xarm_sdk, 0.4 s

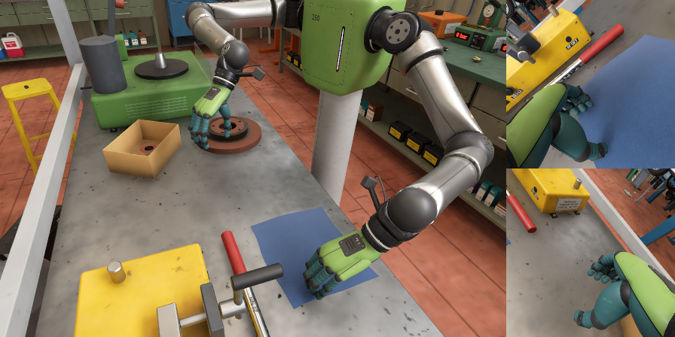R 562 53 142, 0 5 -100, 99 17 1, 62, tips 15 8 125, 21 85 125, 4 86 126, -12 86 122, -27 88 109. L 556 482 16, -2 -8 -100, -92 40 -2, 62, tips 15 -8 124, 21 -85 126, 4 -84 125, -12 -86 122, -27 -88 109. Camera 915 716 581, -47 -66 -59, -81 59 -1
right.set_servo_cartesian([561.9, 53.4, 141.6, 179.6, -2.9, 99.9])
right.set_gripper_position(550)
right.move_thumb(14.8, 8.5, 124.5)
right.move_index(20.8, 85.2, 125.5)
right.move_middle(3.7, 86.0, 125.8)
right.move_ring(-12.3, 86.4, 121.8)
right.move_little(-27.4, 88.2, 109.5)
left.set_servo_cartesian([555.9, 481.7, 15.6, -179.0, -4.4, -113.6])
left.set_gripper_position(550)
left.move_thumb(15.0, -7.7, 124.2)
left.move_index(21.0, -85.2, 125.5)
left.move_middle(3.9, -84.4, 125.3)
left.move_ring(-12.4, -85.6, 121.6)
left.move_little(-27.5, -87.6, 109.3)

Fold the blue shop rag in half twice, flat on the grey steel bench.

right.set_servo_cartesian([518.2, 146.4, 139.6, 179.3, -4.1, 90.0])
right.set_gripper_position(553)
right.move_thumb(14.6, 8.7, 124.5)
right.move_index(20.8, 84.9, 125.5)
right.move_middle(3.7, 85.8, 125.7)
right.move_ring(-12.4, 87.0, 121.8)
right.move_little(-27.5, 87.4, 109.1)
left.set_servo_cartesian([546.4, 451.8, 11.7, -179.3, -4.7, -113.6])
left.set_gripper_position(551)
left.move_thumb(16.2, -8.4, 124.7)
left.move_index(21.0, -85.7, 125.5)
left.move_middle(3.9, -85.5, 126.3)
left.move_ring(-12.5, -85.5, 121.6)
left.move_little(-27.1, -88.1, 109.4)
